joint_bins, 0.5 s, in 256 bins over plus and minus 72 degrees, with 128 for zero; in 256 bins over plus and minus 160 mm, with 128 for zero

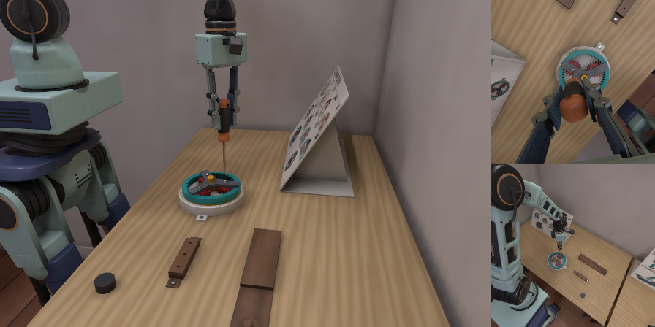R joints -21 20 -14 126 8 35 -137, 403 61 222, 0 0 -100, -66 -75 0, 31. Torso joints 450. Base. Camera 600 -701 466, -17 89 -42, 98 19 -1

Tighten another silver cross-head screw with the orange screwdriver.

140 127 141 128 122 127 84 37 128 128 128 128
